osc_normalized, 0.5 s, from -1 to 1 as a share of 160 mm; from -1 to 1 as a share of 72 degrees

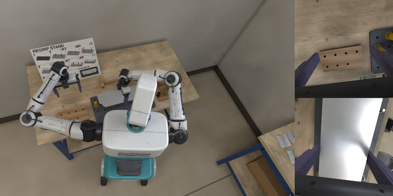R 399 74 92, 0 1 -100, -94 -35 0, 111. L 355 421 169, 1 -1 -100, 35 -94 1, 128. Base. Camera -293 88 1328, 48 -14 -87, -1 -99 15

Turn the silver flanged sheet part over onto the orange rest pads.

[0.005, -0.004, -0.084, -0.004, 0.002, -0.002, -0.58, -0.002, 0.006, -0.001, 0.000, 0.000, 0.000, -1.00, 0.000, 0.000, 0.000]
